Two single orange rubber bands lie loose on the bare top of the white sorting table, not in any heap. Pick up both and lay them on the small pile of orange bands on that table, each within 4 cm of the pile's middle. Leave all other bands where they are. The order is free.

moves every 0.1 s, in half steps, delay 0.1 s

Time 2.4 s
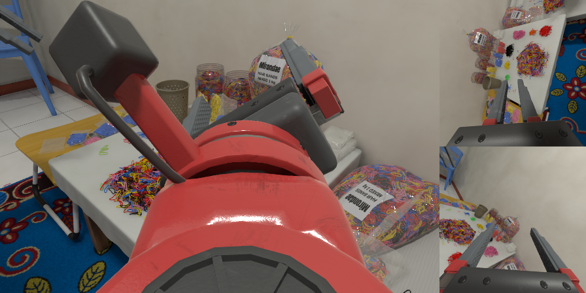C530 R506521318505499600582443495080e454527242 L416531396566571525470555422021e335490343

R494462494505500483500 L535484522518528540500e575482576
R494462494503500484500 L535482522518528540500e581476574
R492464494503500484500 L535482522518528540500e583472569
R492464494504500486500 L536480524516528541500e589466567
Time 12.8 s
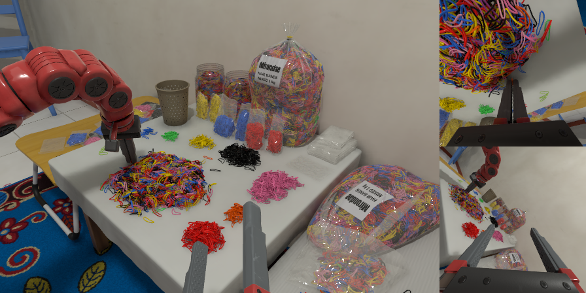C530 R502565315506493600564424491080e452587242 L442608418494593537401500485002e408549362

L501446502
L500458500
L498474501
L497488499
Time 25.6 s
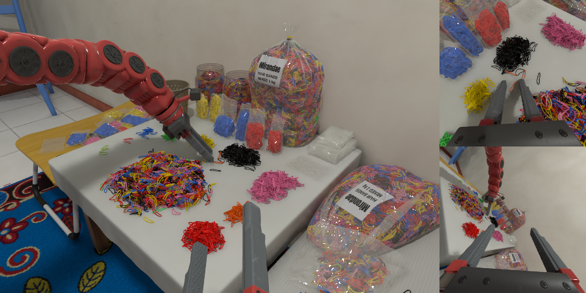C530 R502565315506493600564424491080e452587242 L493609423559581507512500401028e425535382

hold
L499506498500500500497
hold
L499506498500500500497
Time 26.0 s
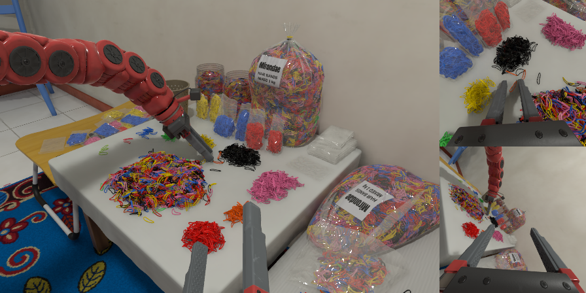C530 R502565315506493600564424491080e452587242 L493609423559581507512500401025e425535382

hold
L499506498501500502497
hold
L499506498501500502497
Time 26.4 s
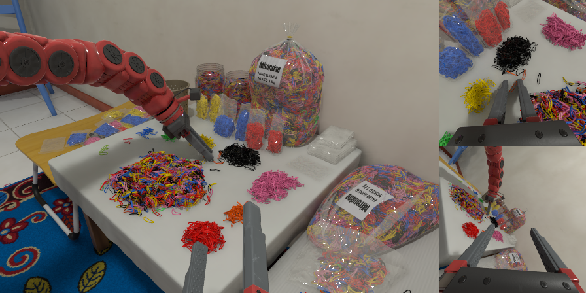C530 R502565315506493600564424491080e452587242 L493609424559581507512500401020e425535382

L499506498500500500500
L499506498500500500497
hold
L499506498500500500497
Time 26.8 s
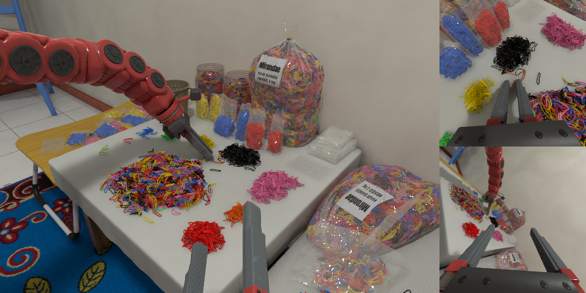C530 R502565315506493600564424491080e452587242 L493609423558581507512500401014e426535382

hold
L499506498500500500497
hold
L499506498500500500497
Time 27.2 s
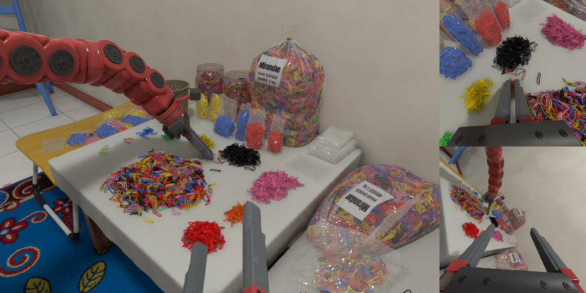C530 R502565315506493600564424491080e452587242 L493609423559581507512500401007e426534382

hold
hold
hold
L499500498501500502500e508492497
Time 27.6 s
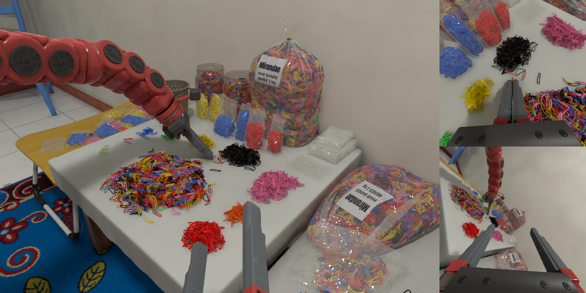C530 R502565315506493600564424491080e452587242 L493609423559581507512500401002e426535382

L499490498e516480490
L499474498
L500454500
L502444499
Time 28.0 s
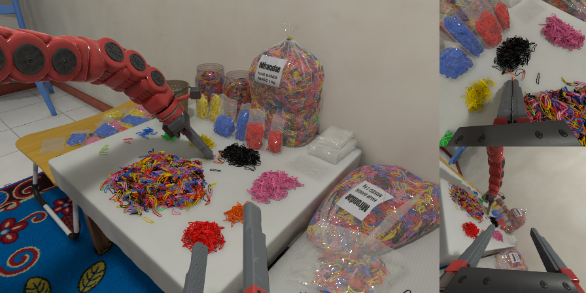C530 R502565315506493600564424491080e452587242 L493608423558581507512500401002e427533381

L504442499
L503456497
L501474496
L501486497
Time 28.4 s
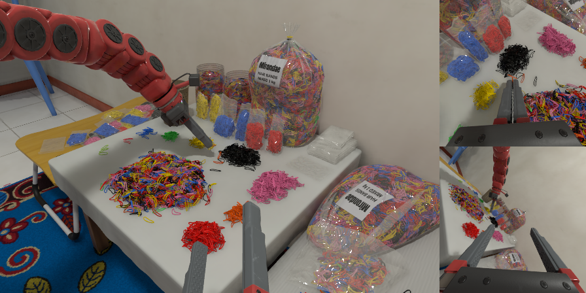C530 R502565315506493600564424491080e452587242 L493600423558581507512500401002e430524380

hold
hold
hold
hold
hold
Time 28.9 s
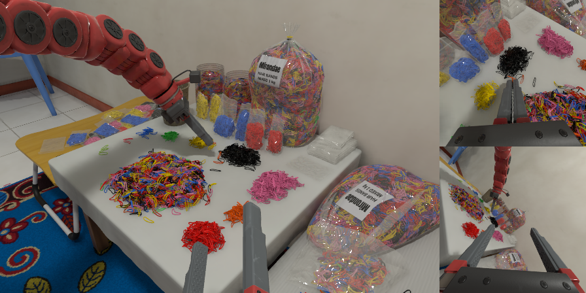C530 R502565315506493600564424491080e452587242 L493599423558581507512500401002e430522380

hold
L497500499
hold
hold
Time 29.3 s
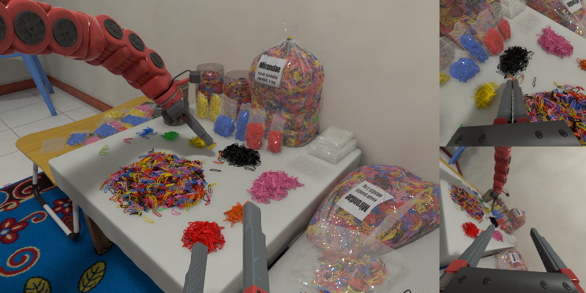C530 R502565315506493600564424491080e452587242 L493599423558581507512500401002e430522380

hold
hold
hold
hold
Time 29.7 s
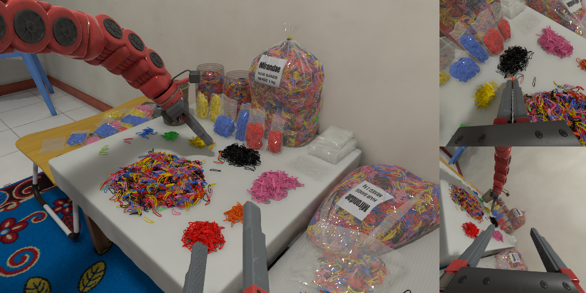C530 R502565315506493600564424491080e452587242 L493599423558581507512500401002e430522380

hold
hold
hold
hold
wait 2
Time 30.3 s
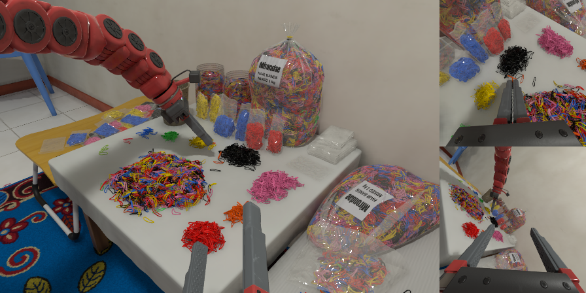C530 R502565315506493600564424491080e452587242 L493599423558581507512500401002e430522380

hold
hold
hold
hold
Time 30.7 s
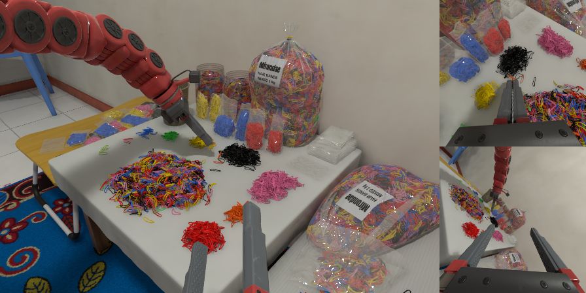C530 R502565315506493600564424491080e452587242 L493599423558581507512500401002e430522380

hold
hold
hold
hold
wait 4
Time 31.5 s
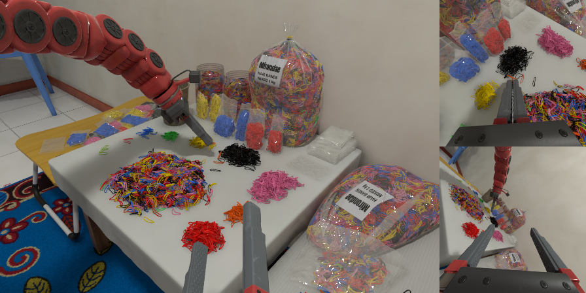C530 R502565315506493600564424491080e452587242 L493599423558581507512500401002e430522380

hold
hold
hold
hold
hold
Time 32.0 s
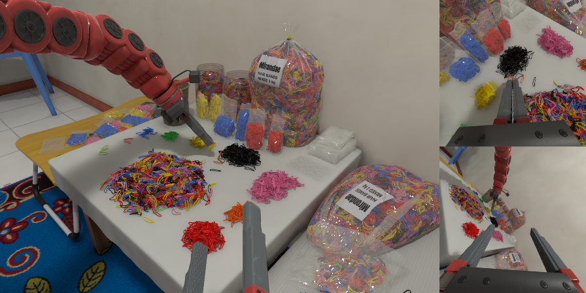C530 R502565315506493600564424491080e452587242 L493599423558581507512500401002e430522380

hold
hold
hold
hold
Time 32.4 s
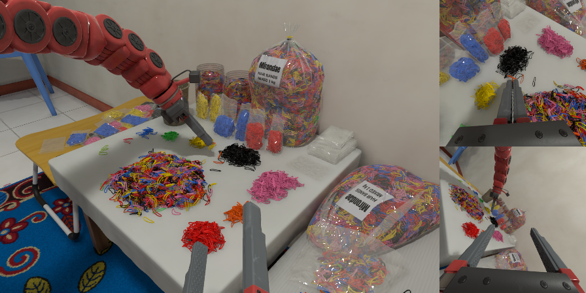C530 R502565315506493600564424491080e452587242 L493599423558581507512500401002e430522380

hold
hold
hold
hold
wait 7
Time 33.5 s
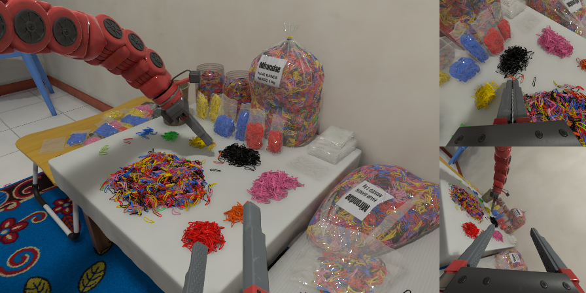C530 R502565315506493600564424491080e452587242 L493599423558581507512500401002e430522380

hold
hold
hold
hold
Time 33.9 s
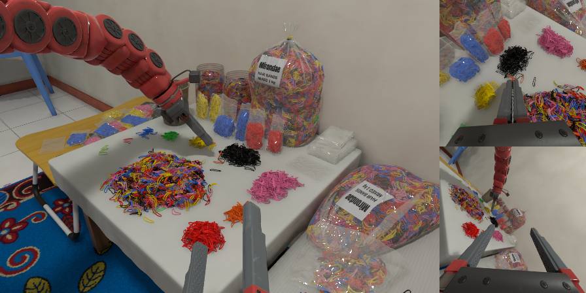C530 R502565315506493600564424491080e452587242 L493599423558581507512500401002e430522380

hold
hold
hold
hold
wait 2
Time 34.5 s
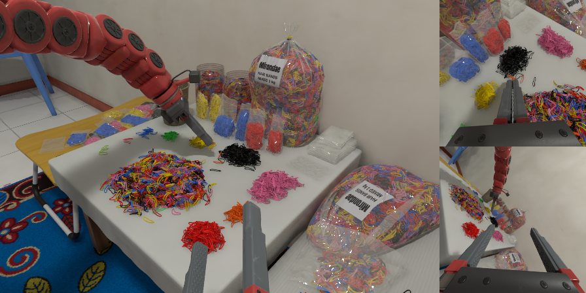C530 R502565315506493600564424491080e452587242 L493599423558581507512500401002e430522380

hold
hold
L498502501e499508498
Le497520492
Le494532487
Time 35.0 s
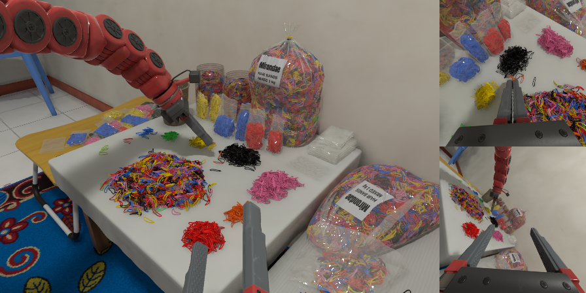C530 R502565315506493600564424491080e452587242 L493599423558581507512500401002e430522380

Le491536486
Le490538491
Le487540492
Le484536497
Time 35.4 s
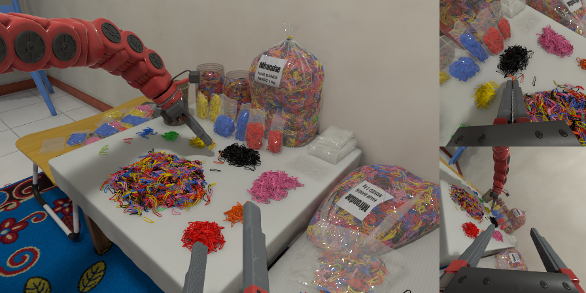C530 R502565315506493600564424491080e452587242 L493599423558581507512500401002e429527378

Le483536500
L502500489499498498500
L509490478500494500500
L513488453498492501500
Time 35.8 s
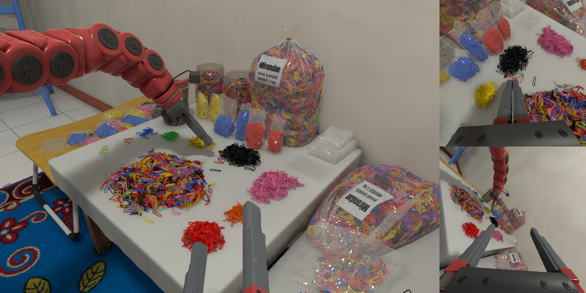C530 R502565315506493600564424491080e452587242 L493599423558581507512500401002e427533377

L521484431499490503500
L526486411498486505500
L534490395498478507500
L537496381497472510500
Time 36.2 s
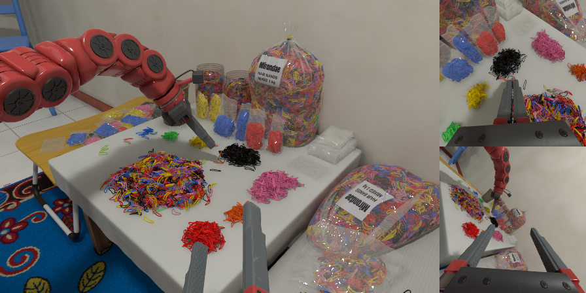C530 R502565315506493600564424491080e452587242 L495596415556582510517500402002e426540369

L542498371497470510500
L545500366497470510500
L543502362495470510500
L541504367495468510500e537510424
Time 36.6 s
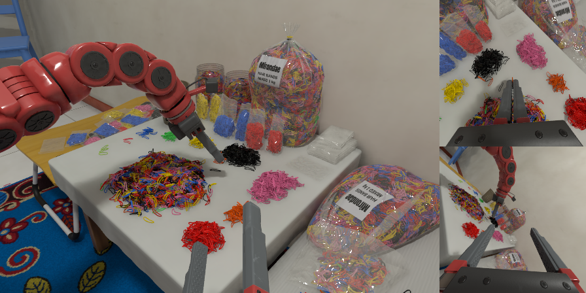C530 R502565315505493600564424491080e452587242 L501596397550585517532500405002e426545357

L537510375495470510500
L531522394496474508500
L526538417
L516550444e520514455
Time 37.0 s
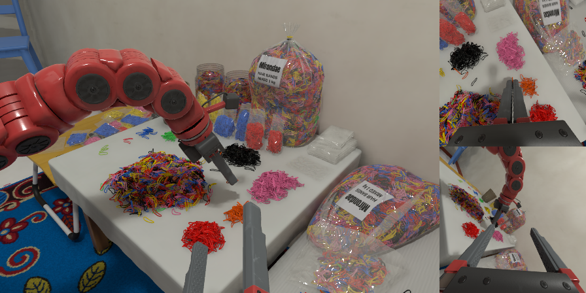C530 R502565315506493600564424491080e452587242 L507597377543588522546500411002e432547345

L507550466e509514471
L504538482e507508483
hold
L501510496
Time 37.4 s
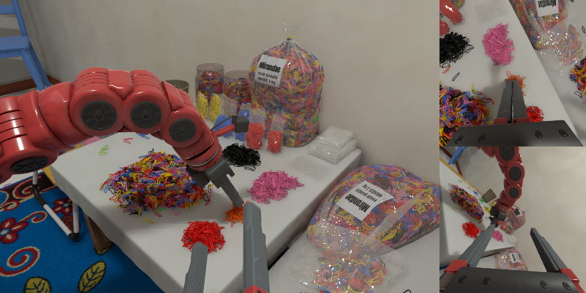C530 R502565315506493600564424491080e452586242 L509604370541588523549500413002e434549339

hold
hold
hold
hold
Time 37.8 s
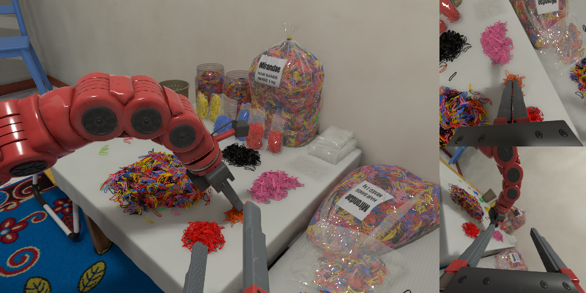C530 R502565315506493600564424491080e452587242 L509605369541588523549500413002e434550339

hold
L502500499
hold
hold
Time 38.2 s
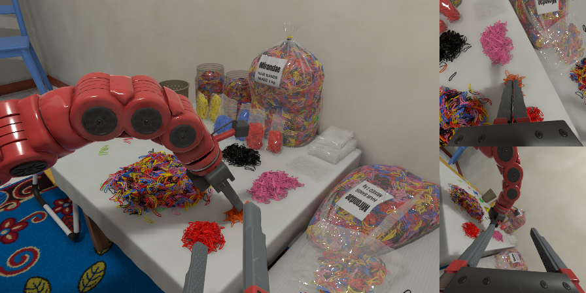C530 R502565315506493600564424491080e452587242 L510605369541588523549500413002e434550339

hold
hold
hold
hold
hold
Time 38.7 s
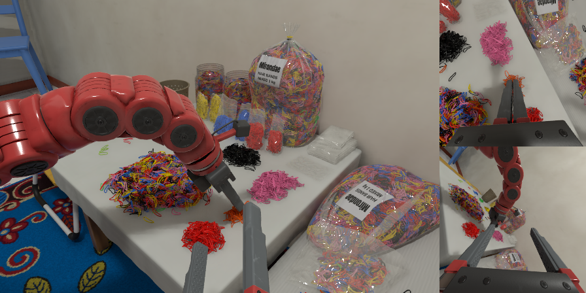C530 R502565315506493600564424491080e452587242 L510605369541588523549500413002e435550339

L498500501500500500511
hold
hold
hold
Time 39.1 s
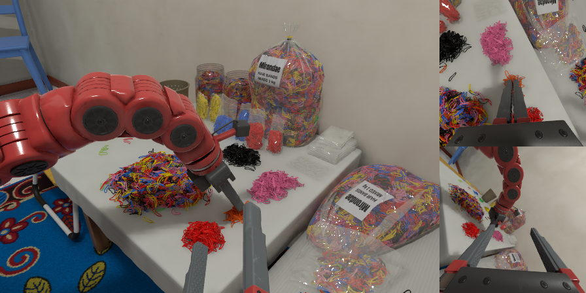C530 R502565315506493600564424491080e452587242 L510605369541588523549500413010e435550339

hold
hold
L497496497
L492484494
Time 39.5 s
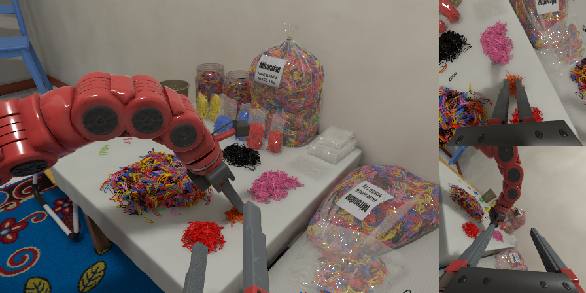C530 R502565315506493600564424491080e452587242 L510605369541588523549500413013e434550339

L482468498500498500500
L475452507
L473448531499490496500
L474458560495480491500
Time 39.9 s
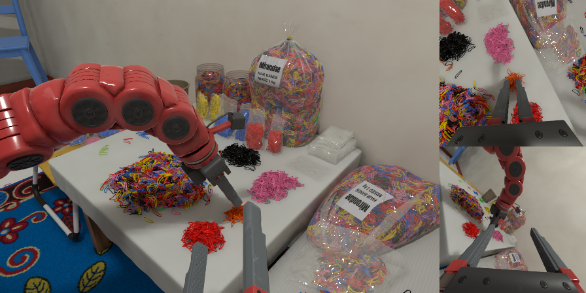C530 R502565315506493600564424491080e452587242 L507600370541588524550500413013e432548340

L477474593494468487500
L479484617492462484500
L480492632492458484500
L480498638492458482500
